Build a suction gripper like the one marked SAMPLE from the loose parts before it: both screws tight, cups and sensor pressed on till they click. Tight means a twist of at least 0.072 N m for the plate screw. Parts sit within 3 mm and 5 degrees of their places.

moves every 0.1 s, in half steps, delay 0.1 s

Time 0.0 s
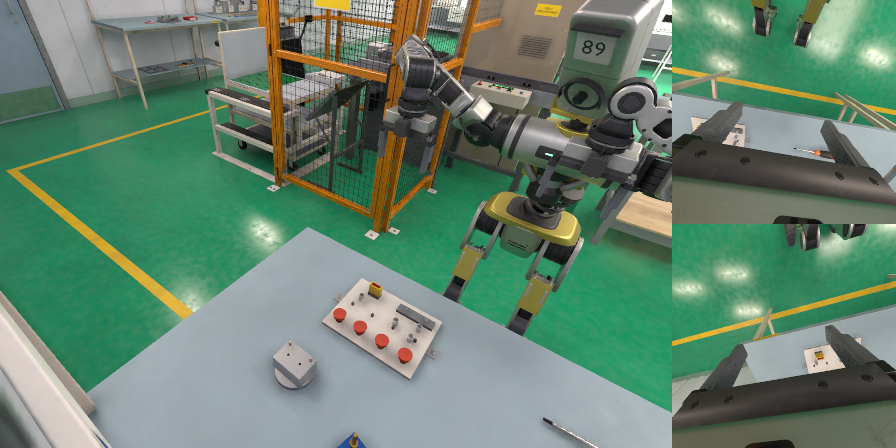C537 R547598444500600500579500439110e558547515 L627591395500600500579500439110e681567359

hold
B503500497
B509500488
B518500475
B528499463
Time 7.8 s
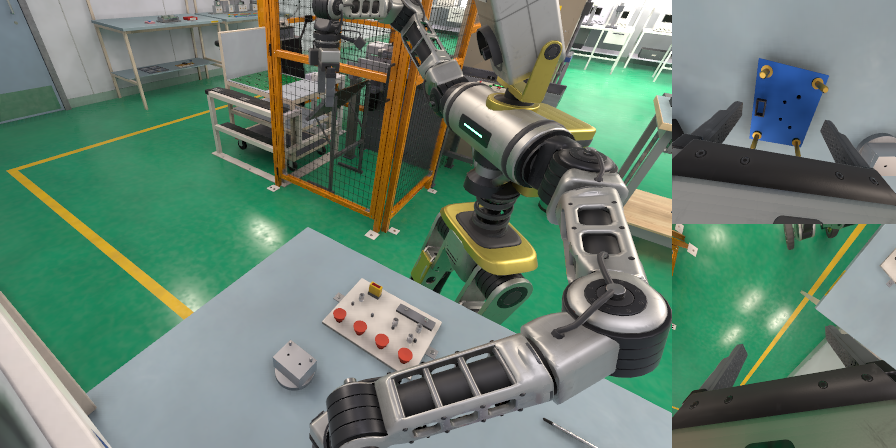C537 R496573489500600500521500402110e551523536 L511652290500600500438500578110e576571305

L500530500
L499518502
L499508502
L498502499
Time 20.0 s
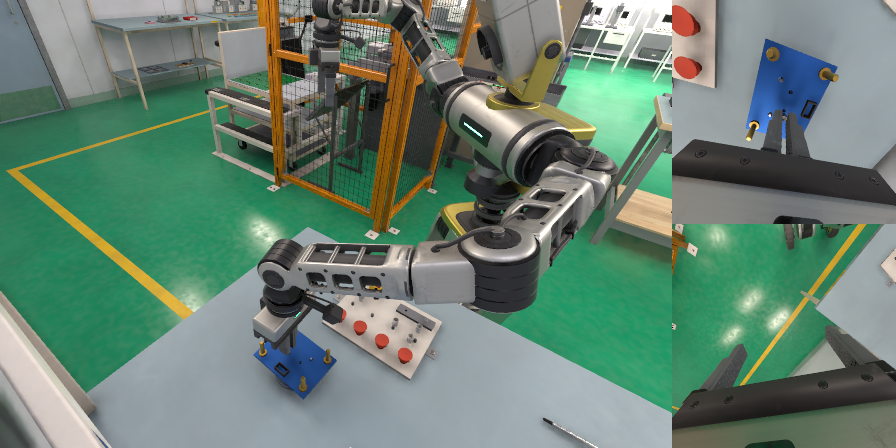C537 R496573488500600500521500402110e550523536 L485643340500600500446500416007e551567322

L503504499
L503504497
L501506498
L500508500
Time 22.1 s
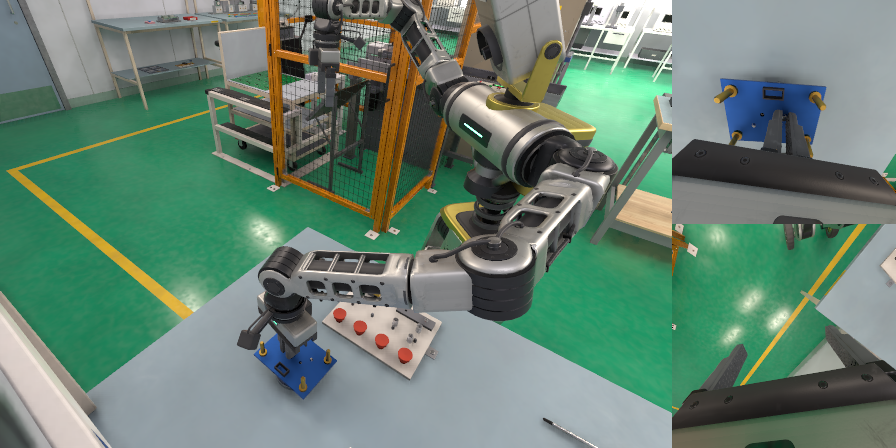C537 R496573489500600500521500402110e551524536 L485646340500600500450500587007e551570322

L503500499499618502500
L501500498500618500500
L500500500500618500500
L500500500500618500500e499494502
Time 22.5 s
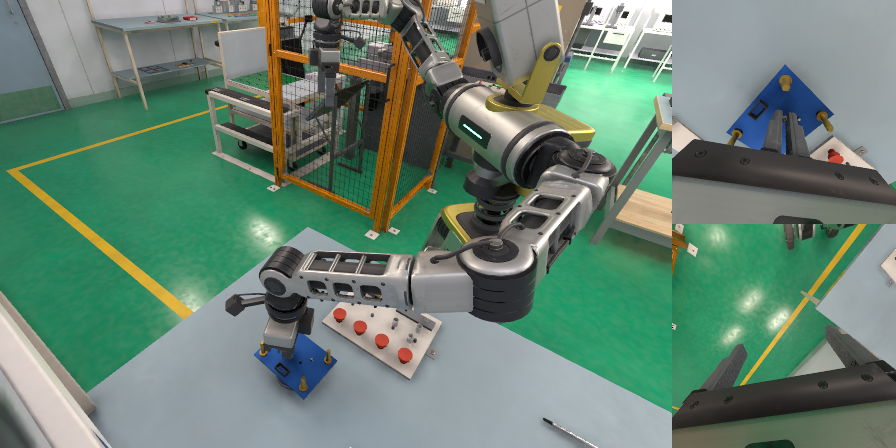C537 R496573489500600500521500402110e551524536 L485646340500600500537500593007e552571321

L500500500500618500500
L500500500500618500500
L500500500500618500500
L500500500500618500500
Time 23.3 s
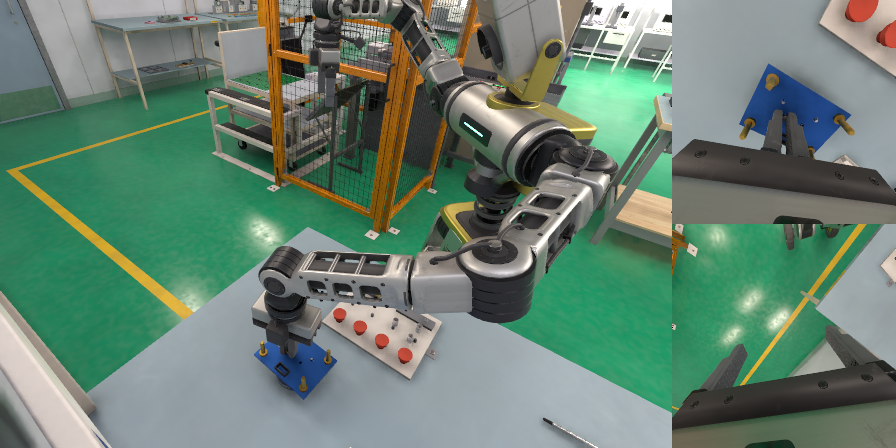C537 R496573488500600500521500402110e550523536 L485647340500600500583500444007e552572322

L500500500500616500500
L498500499500604500500
L498500499500590500500
L498500499500566500500e497494501
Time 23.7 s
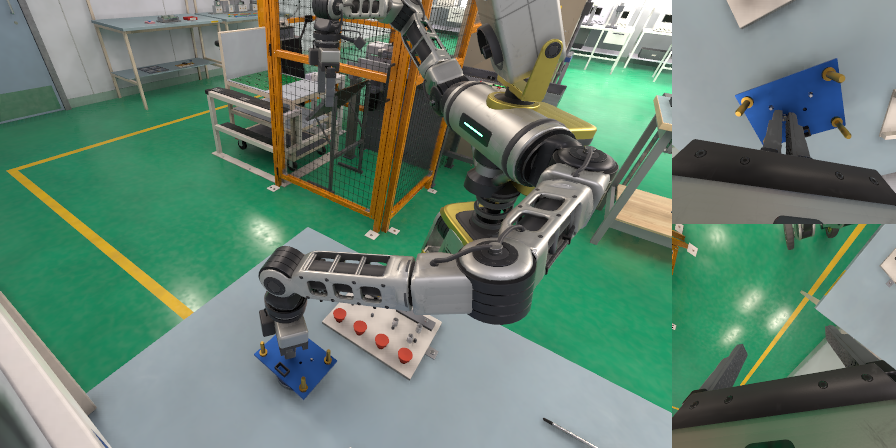C537 R496573488500600500521500402110e550523536 L485647340500600500515500401007e552572322

L500500500500540500514
L500500500500520500505
L500502500
hold
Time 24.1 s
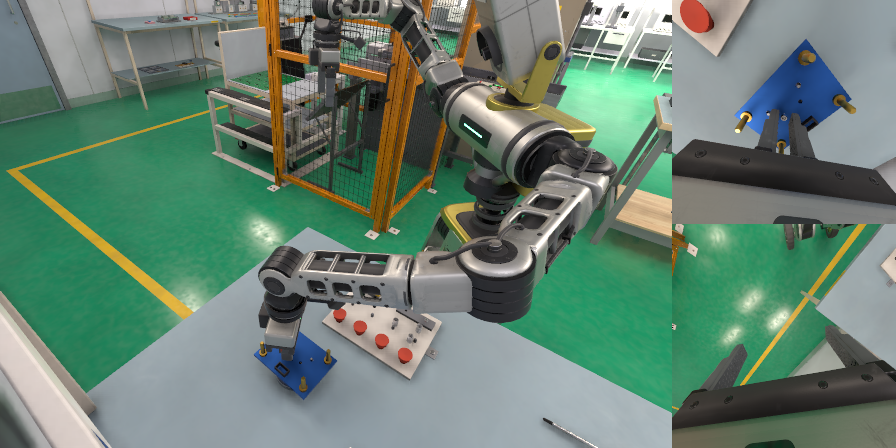C537 R496573488500600500521500402110e550523536 L485647340500600500488500401012e552572322

L500500500500490500500
L500498500500450500500
L500498500500406500500
L500498500500386500500
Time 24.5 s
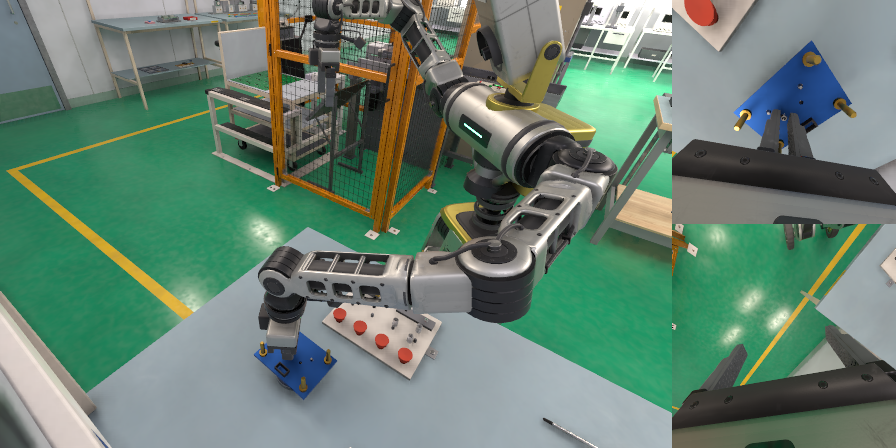C537 R496573488500600500521500402110e550523536 L485646340500600500514500401012e552572322

L500500500500382500500
L500500500500382500500
L500500500500382500500
L500500500500382500500e500494500
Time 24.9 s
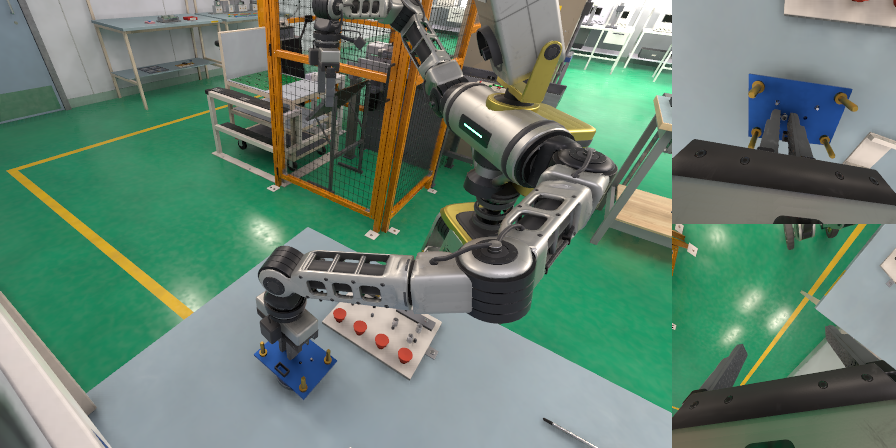C537 R496573488500600500521500402110e550523536 L485646340500600500586500449012e552572321

L500500500500382500500
L500500500500382500500
L500500500500382500500
L500500500500382500500
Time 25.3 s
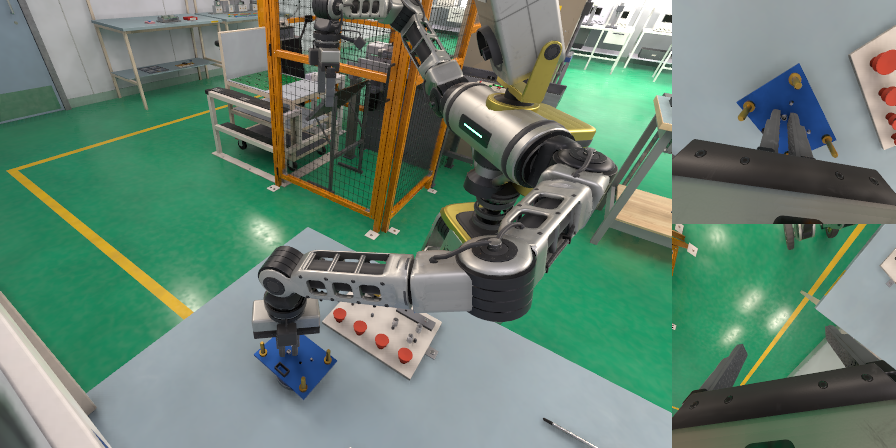C537 R496573488500600500521500402110e550523536 L485646340500600500594500535012e552571322

L500500500500382500500
L500500500500382500500e500492500
L500500500500382500500
L500498500500382500500
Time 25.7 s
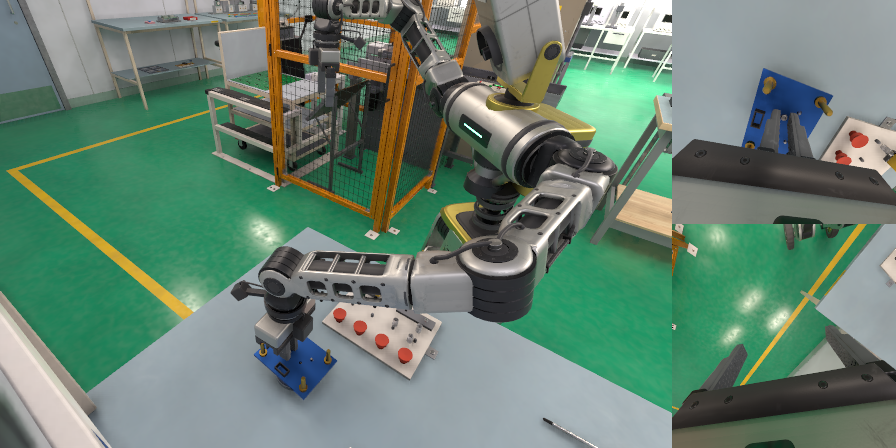C537 R496573488500600500521500402110e550523536 L485646340500600500531500595012e552570322

L500500500500382500500
L500500500500382500500
L500500500500382500500
L500500500500382500500
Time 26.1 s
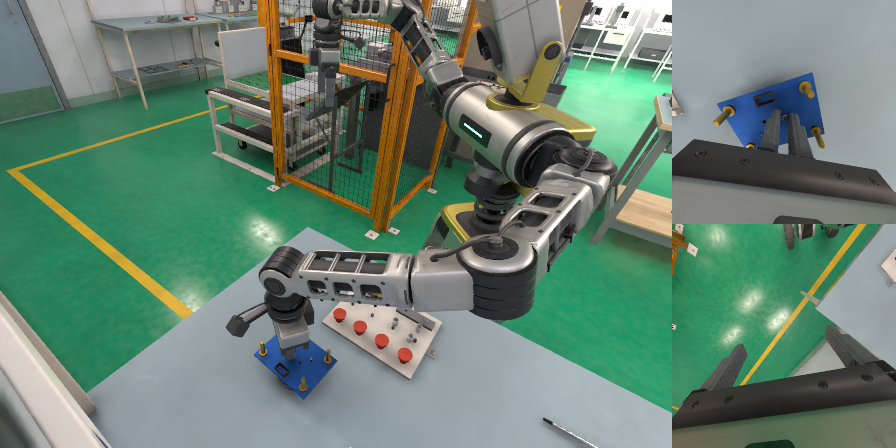C537 R496573488500600500521500402110e550523536 L485646340500600500445500584012e552570321

L500500500500382500500
L500500500500382500500e495494502
L500500500501382498500
L499500502501382498500
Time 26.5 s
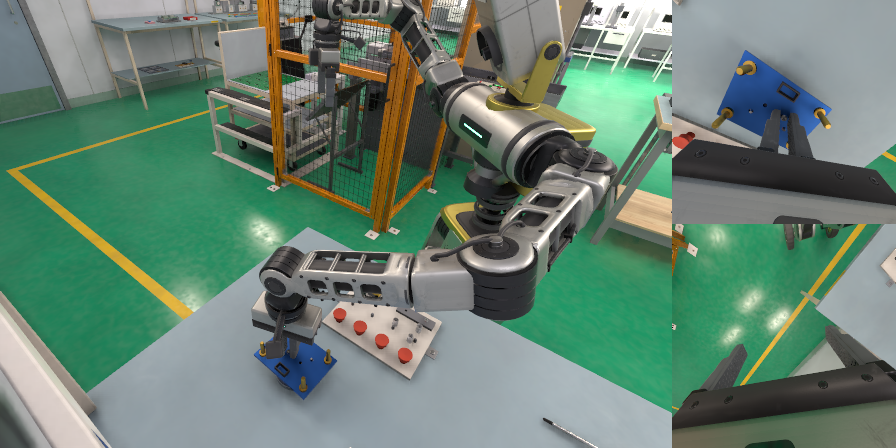C537 R496573488500600500521500402110e551524536 L485646340500600500400500509012e551570322

L500498500500382500500
L500500500500382500500
L500500500500390500500
L502500501500432500500
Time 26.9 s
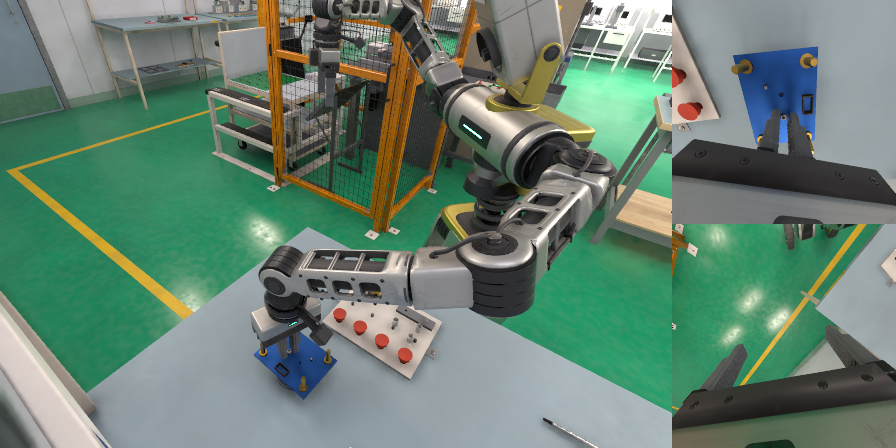C537 R496573488500600500521500402110e551524536 L485646340500600500430500429012e551569322

hold
hold
L500502500500500500500
hold
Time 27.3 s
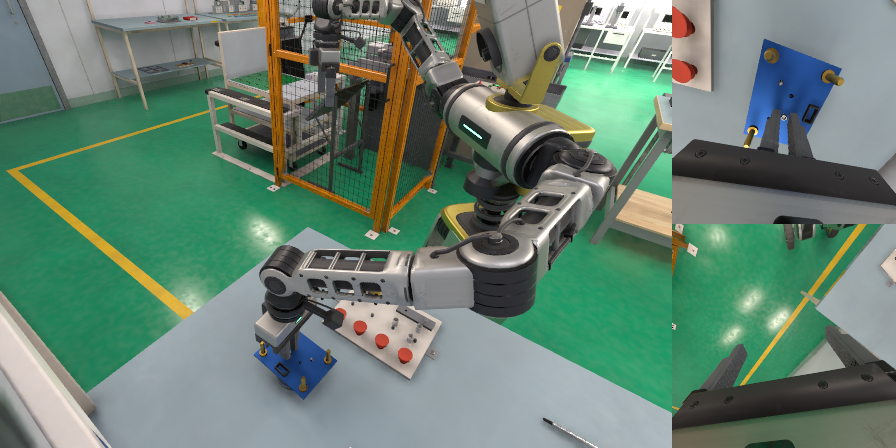C537 R496573488500600500521500402110e551524536 L485646340500600500445500416012e552569321

hold
hold
L500502500500500500488
hold
hold
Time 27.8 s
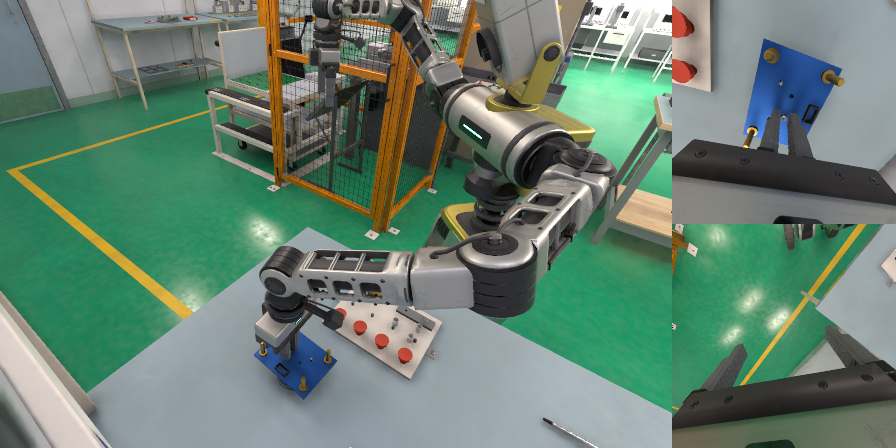C537 R496573488500600500521500402110e551524536 L485646340500600500445500416007e552569322

hold
L500502500501508498500
L500502500500550500500
L500502500500594500500
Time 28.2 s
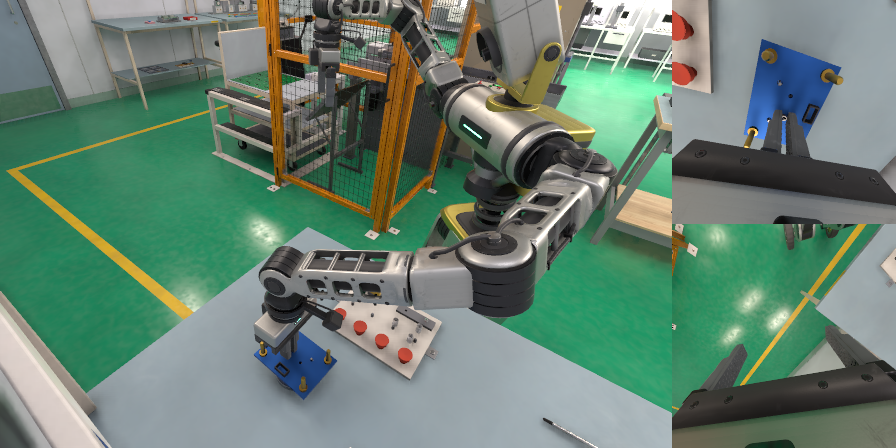C537 R496573489500600500521500402110e551524536 L485646340500600500433500426007e551570322

L500502500500614500500e499498502
L500502500500618500500
L500502500500618500500
L500502500500618500500
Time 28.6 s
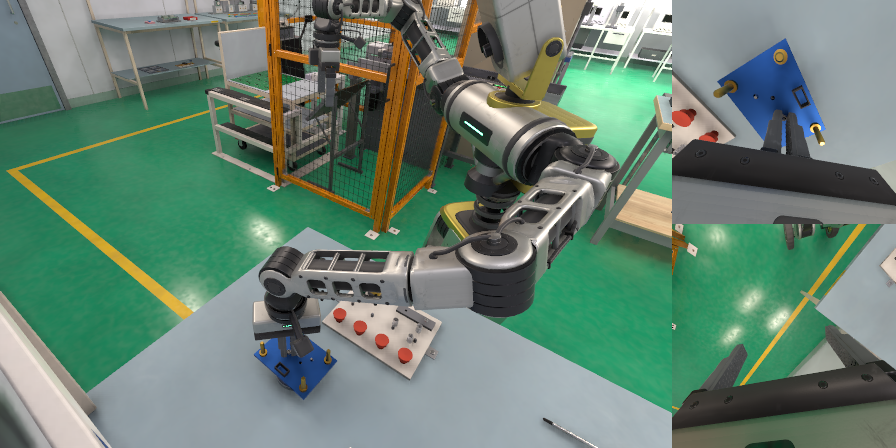C537 R496573488500600500521500402110e550523536 L485646340500600500400500504007e551570322

L500502500500618500500
L500502500500618500500
L500502500500618500500
L500502500500618500500
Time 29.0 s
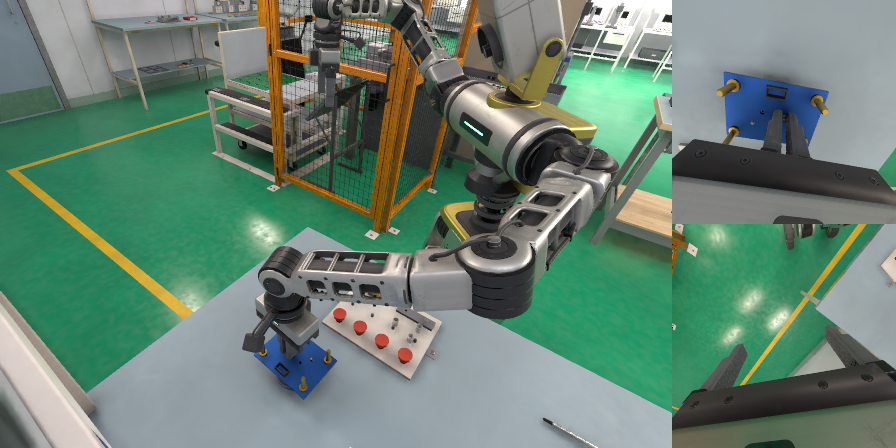C537 R496573488500600500521500402110e550523536 L485646340500600500441500581007e551571322

L500502500500618500500
L500502500500618500500
L500502500500618500500
L500502500500618500500e503494499
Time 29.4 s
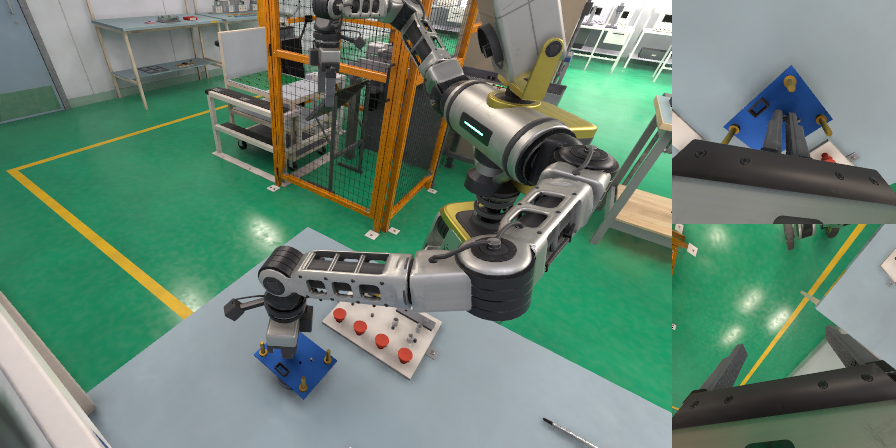C537 R496573489500600500521500402110e550523536 L485647340500600500526500597007e552571322

L500502500502618501500
L501502498500618500500
L501502498500618500500
L501502498500618500500
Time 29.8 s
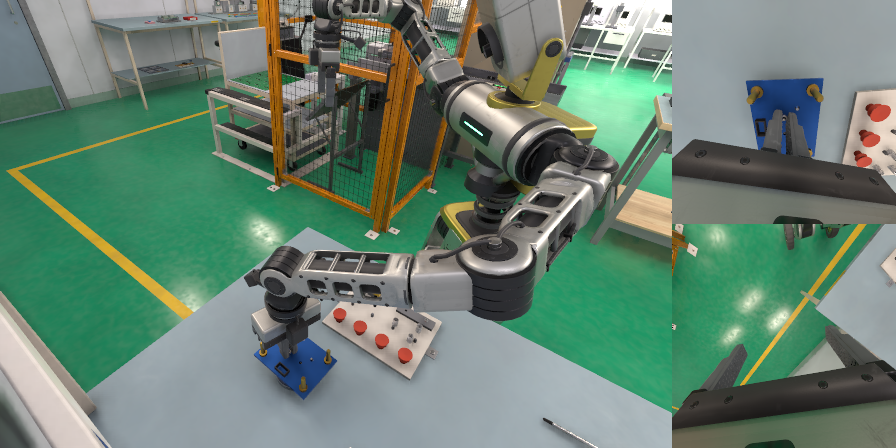C537 R496573489500600500521500402110e550523536 L485647340500600500592500540007e552571322

L501502498500618500500
L501502498500618500500
L501502498500618500500
L500502500500618500500
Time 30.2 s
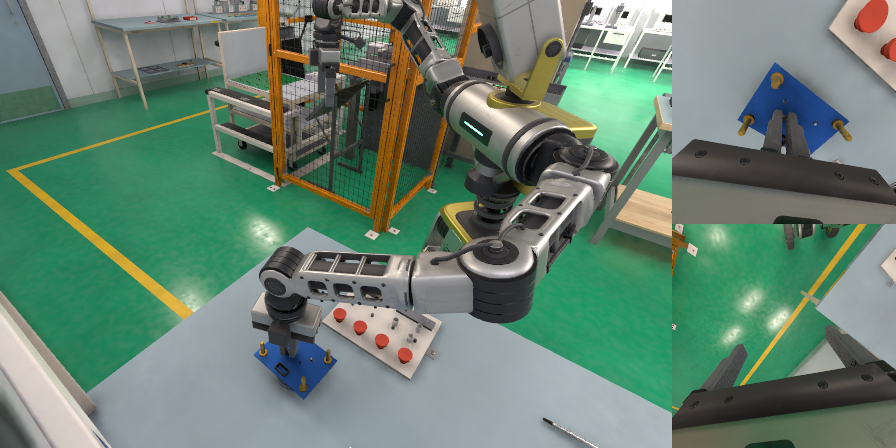C537 R496573489500600500521500402110e550523536 L485647340500600500588500453007e552572321

L500502500498618499500
L500502500498616499500
L500502500500604500500
L500502500500590500500
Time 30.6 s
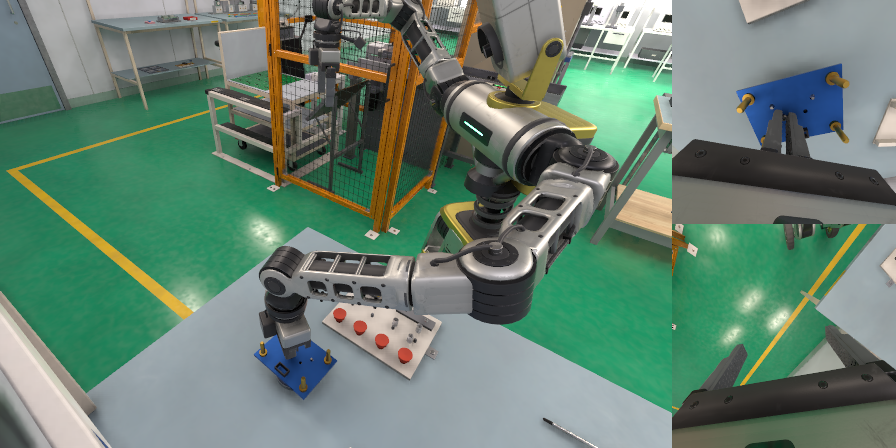C537 R496573488500600500521500402110e550523536 L485647340500600500523500403007e552572321

L500502500500564500500e497494501
L500502500500540500515
L500502500500520500505
hold
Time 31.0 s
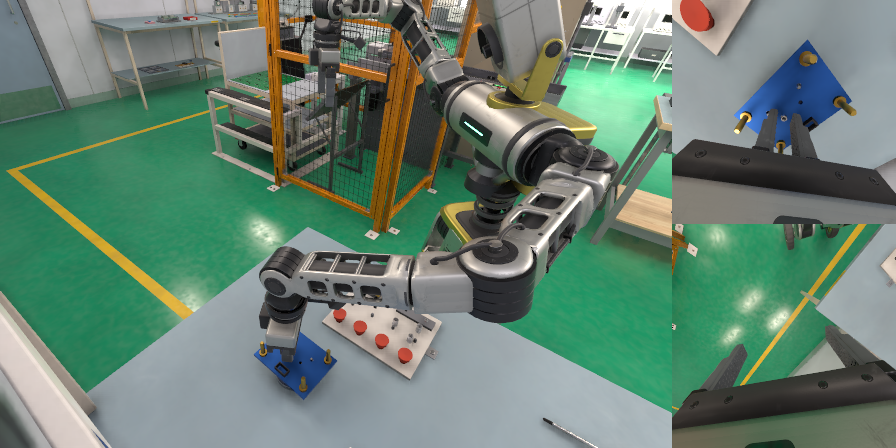C537 R496573489500600500521500402110e550523536 L485647340500600500488500401013e552572321

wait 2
L500498500
L500496500500492500500
L498496499500452500500
L498498499500410500500
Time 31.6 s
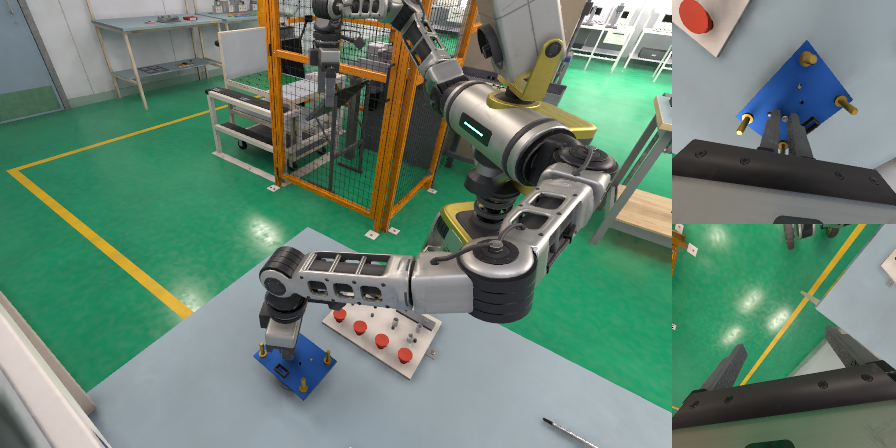C537 R496573488500600500521500402110e550523536 L485646340500600500495500400012e552571321

L500500500500390500500
L500500500500386500500
L500500500500386500500
L500500500500386500500
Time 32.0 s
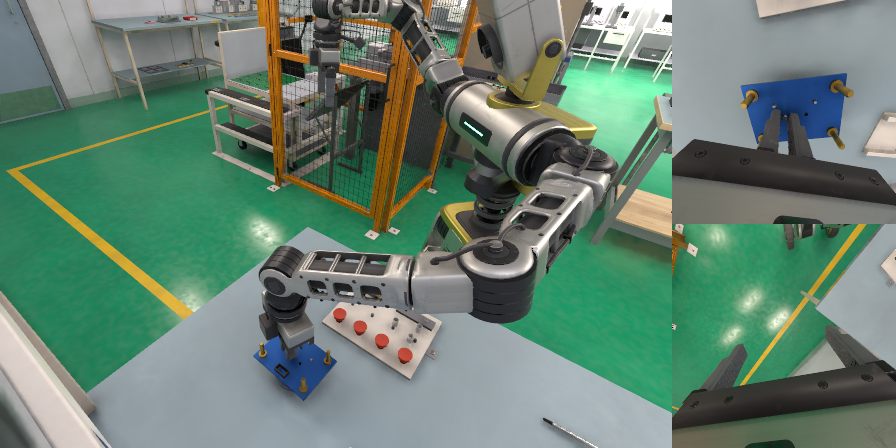C537 R496573488500600500521500402110e550523536 L485646340500600500570500429012e552572321

L500500500500386500500e500492500
L500500500500386500500
L499500502500386500500
L500500500500386500500
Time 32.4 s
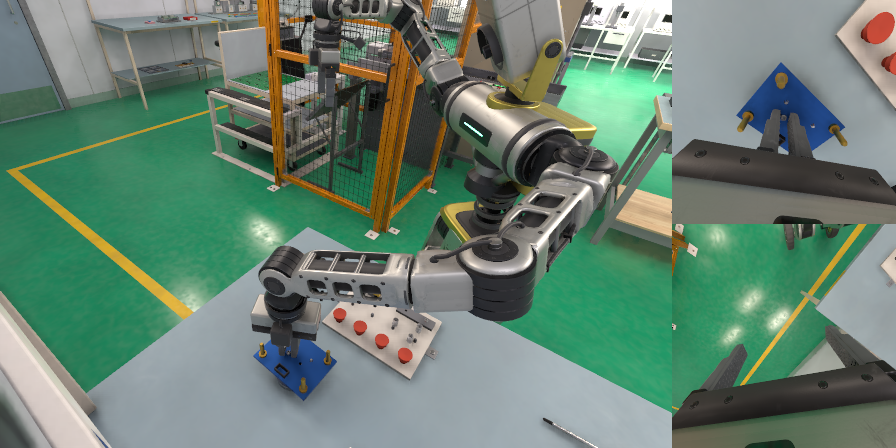C537 R496573488500600500521500402110e550523536 L485646340500600500600500507012e552571322

L500500500500386500500
L500500500500386500500
L500500500500388500500
L500500500500388500500
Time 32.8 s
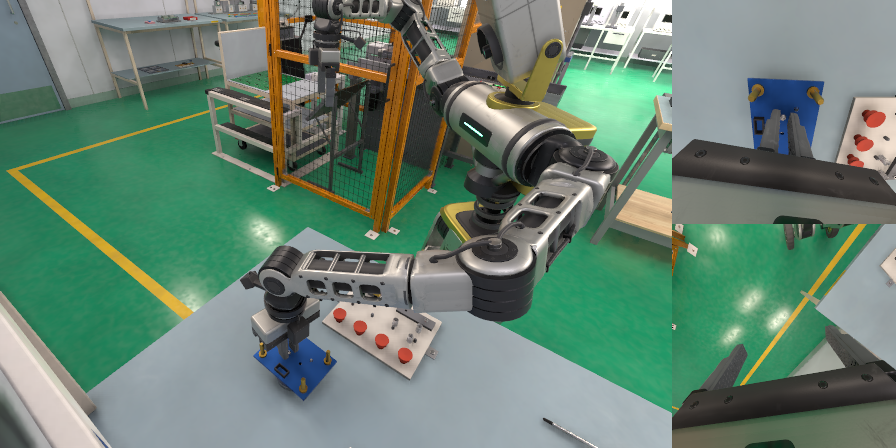C537 R496573488500600500521500402110e550523536 L485646340500600500559500580012e552571322

L501500498500386500500e498494499
L500500500500386500500
L499500502500386500500
L500500500500386500500
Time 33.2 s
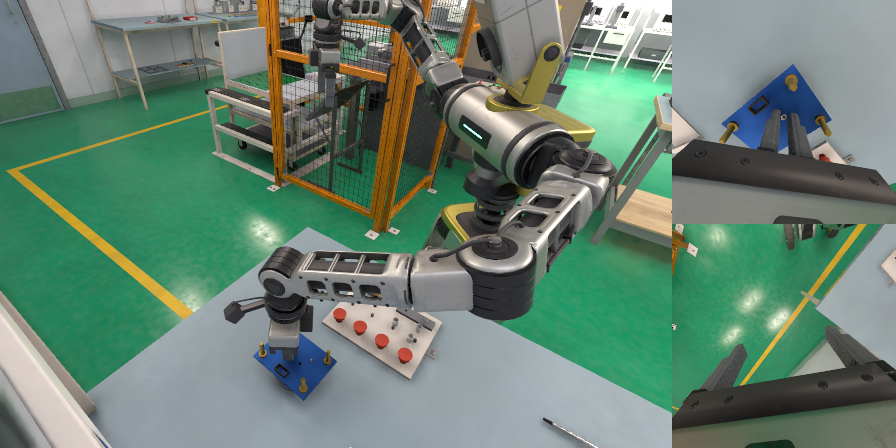C537 R496573489500600500521500402110e551524536 L485646340500600500478500597012e552570322

L500500500500386500500
L500500500500386500500
L500500500500386500500
L500500500500386500500e497490503
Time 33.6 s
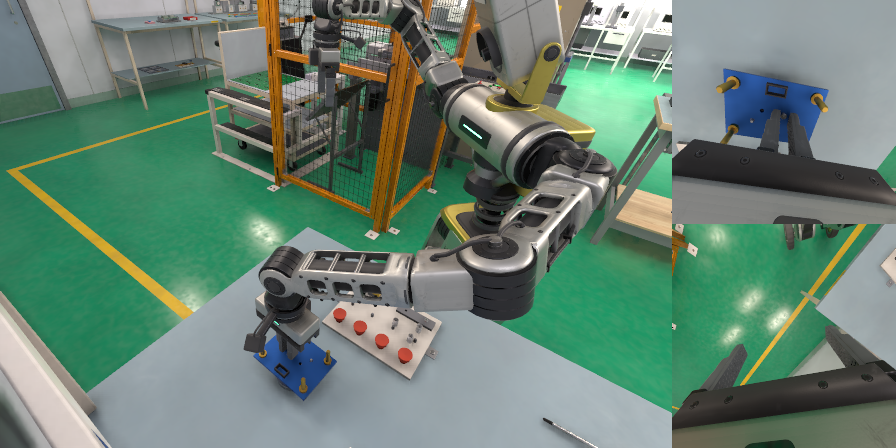C537 R496573488500600500521500402110e551524536 L485646340500600500411500546012e552570321

L500500500500386500500
L500502500500388500500
L501502498501388498500
L500498500501394498500
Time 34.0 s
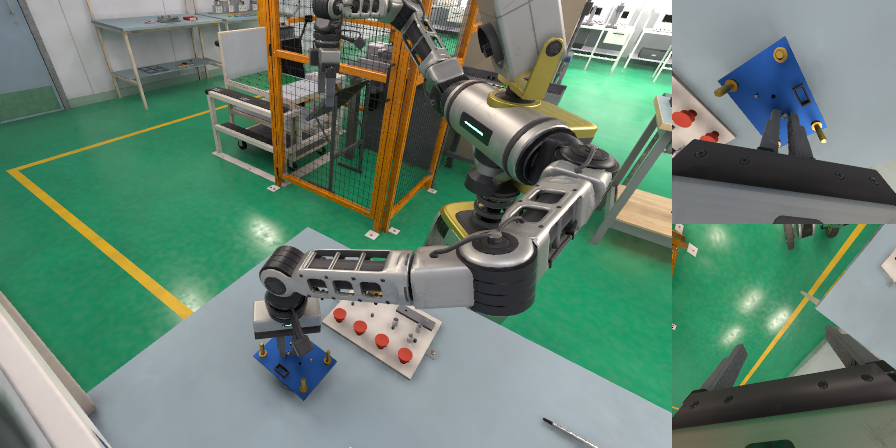C537 R496573489500600500521500402110e550523536 L485646340500600500407500463012e551569322

L500498500500434500500
L500500500500476500500
hold
hold
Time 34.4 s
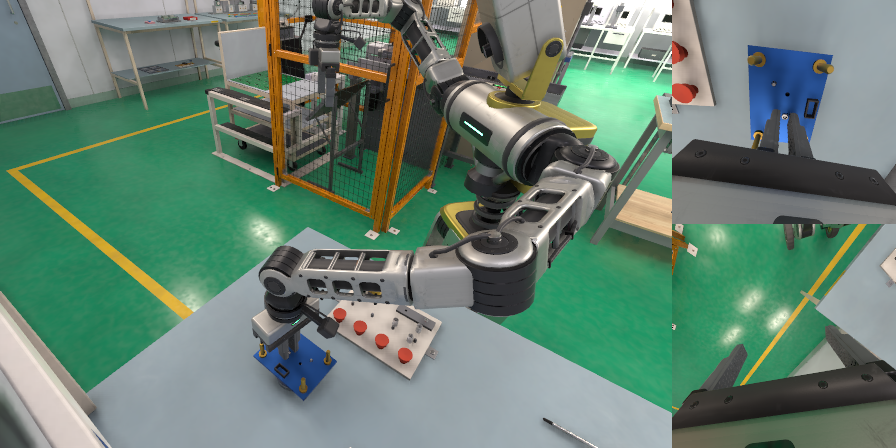C537 R496573488500600500521500402110e550523536 L485646340500600500430500429012e551569322

L500502500
L501504498500502500488
hold
L501502498
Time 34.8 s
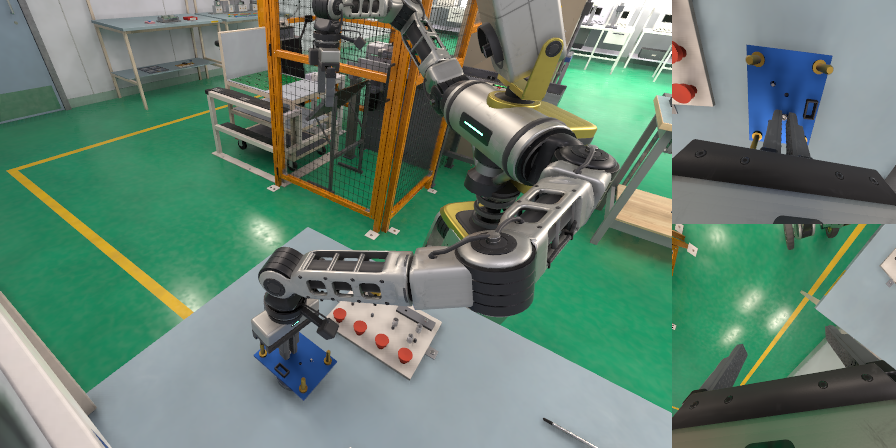C537 R496573489500600500521500402110e550523536 L485647340500600500429500430007e551569322

hold
L501502498500508500500
L501502498500546500500
L501502498498590499500
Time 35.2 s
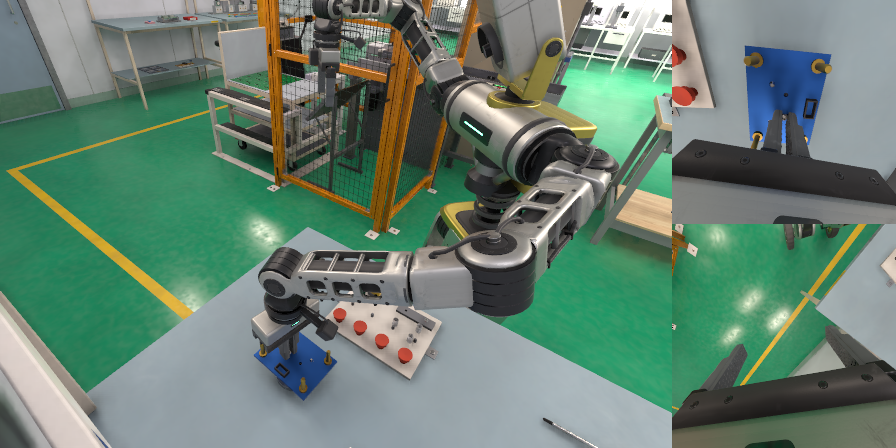C537 R496573489500600500521500402110e550523536 L485647340500600501419500441007e551569322

L501502498498610499500
L501502498500612500500
L499502497500612500500
L499502497500614500500
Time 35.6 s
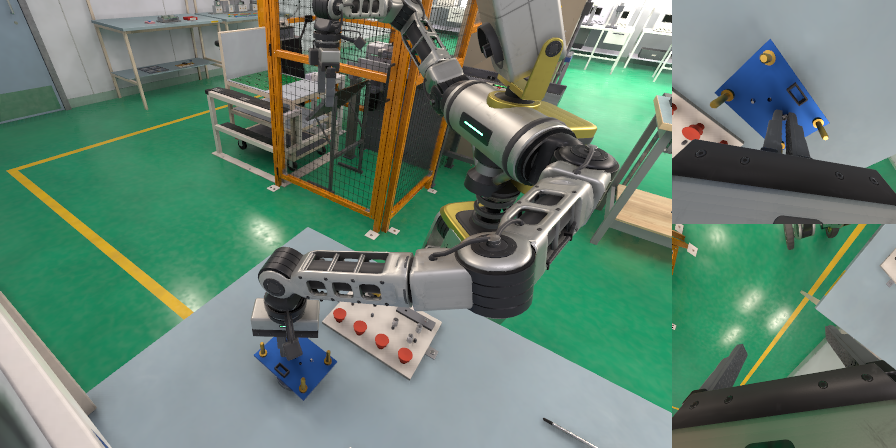C537 R496573489500600500521500402110e550523536 L485647340500600500402500521007e551570322

L499502497499614502500
L500502500499614502500
L500502500500614500500
L500502500500614500500e497494501
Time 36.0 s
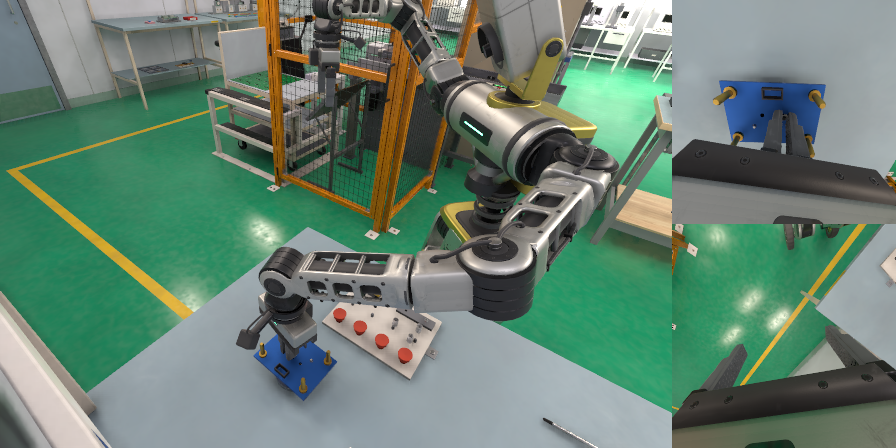C537 R496573488500600500521500402110e550523536 L485647340500600500453500588007e552571322

L500502500500614500500
L500502500500614500500
L500502500500612500500
L500502500500614500500
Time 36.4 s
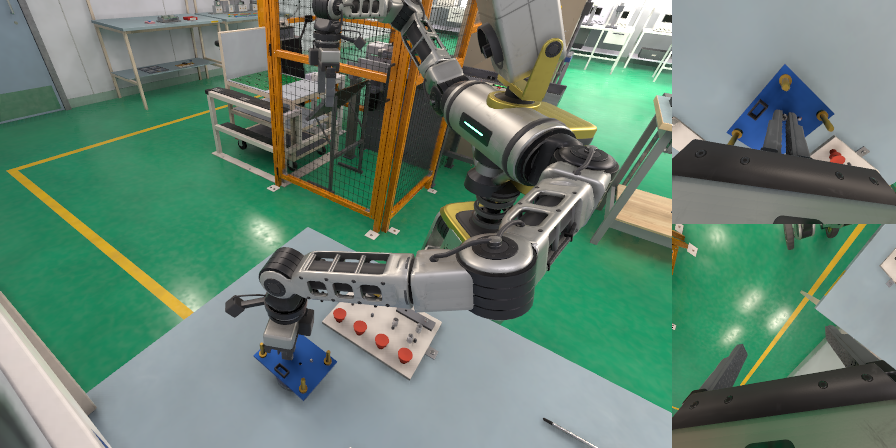C537 R496573488500600500521500402110e550523536 L485647340500600500536500593007e552570322

L500502500500614500500
L500502500500614500500
L499502502501614498500
L499502502501614498500
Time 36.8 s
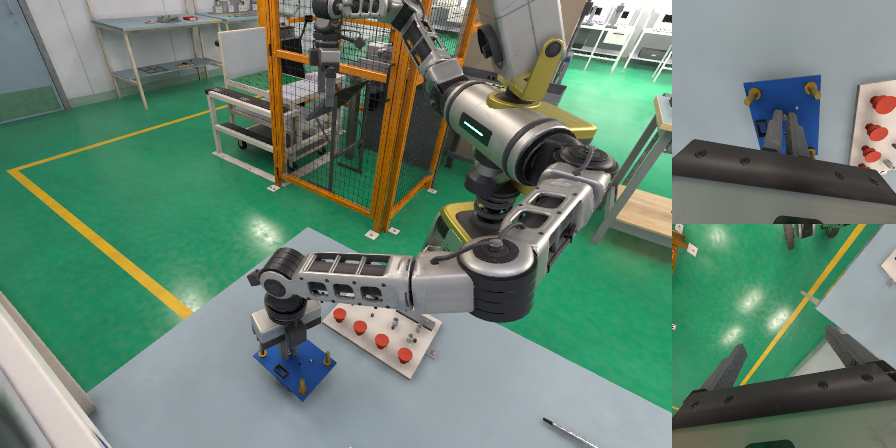C537 R496573488500600500521500402110e550523536 L485647339500600500594500533007e552571322

L501502503500612500500
L501502503500612500500
L501502503501614498500
L501502503501614498500
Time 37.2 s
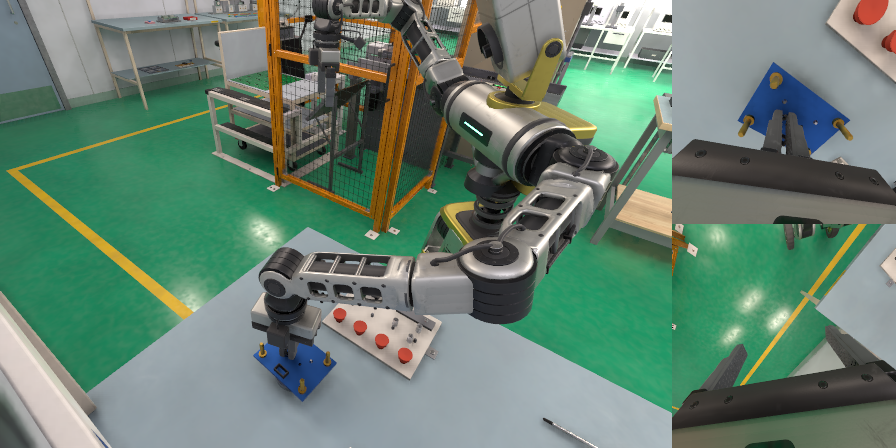C537 R496573488500600500521500402110e550523536 L485647339500600500587500450007e552572321

L501502503500614500500
L501502503500612500500e498498499
L501502503501602498500
L502502501501586498500
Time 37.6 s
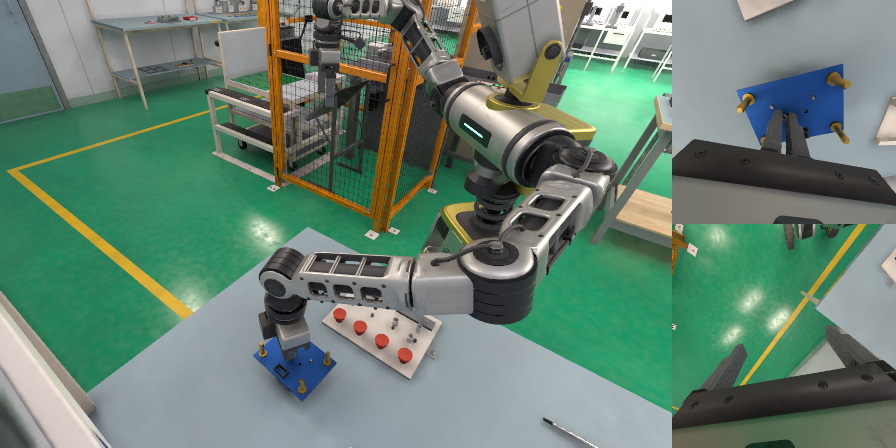C537 R496573489500600500521500402110e551524536 L485647340500600500522500403007e552572321

L502502501500562500500
L500502500500538500514
L500502500501518498505
hold
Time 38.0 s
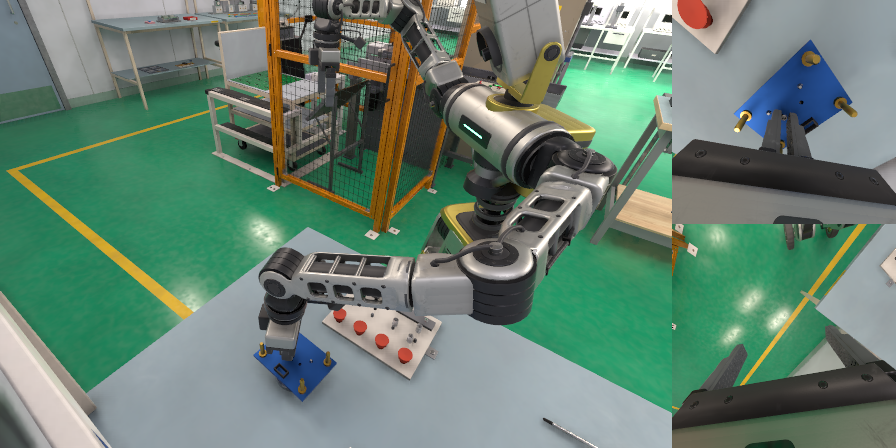C537 R496573488500600500521500402110e551524536 L485647339500600500490500401019e552572321

hold
L500498500499500502500
L500496500
L500494500500492500500
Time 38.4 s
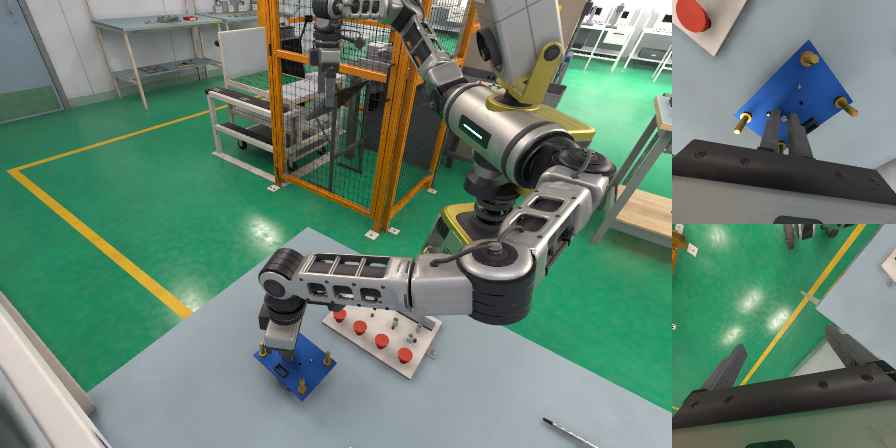C537 R496573488500600500521500402110e551524536 L485647340500600500489500401012e552572321

L500496500500452500500
L500498500500410500500
L500500500500390500500e497494503
L500500500500386500500
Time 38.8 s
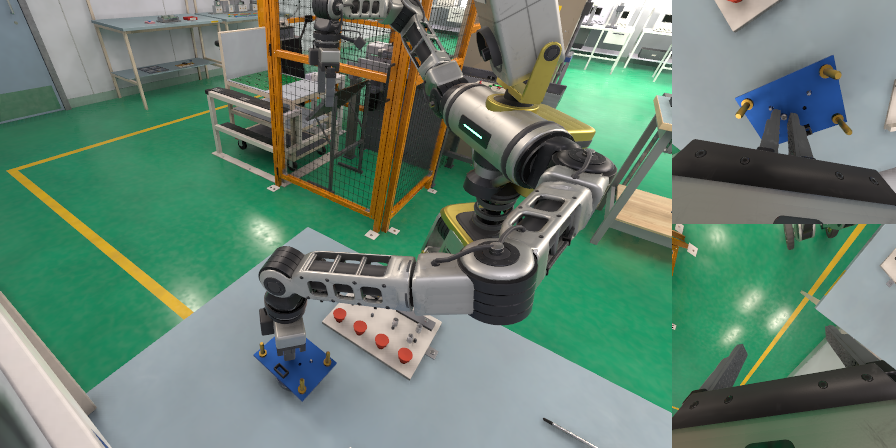C537 R496573488500600500521500402110e550523536 L485646340500600500544500410012e552571321

L500502500500386500500
L500502500500386500500
L498498499500386500500
L500498500500388500500
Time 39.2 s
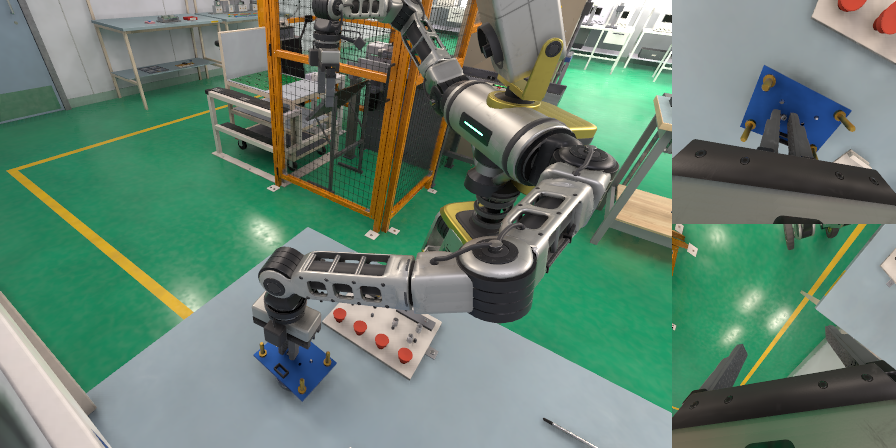C537 R496573488500600500521500402110e550523536 L485646340500600500597500476012e552571322

L500500500500388500500
L500500500500386500500e500492500
L500500500500386500500
L499500502500386500500
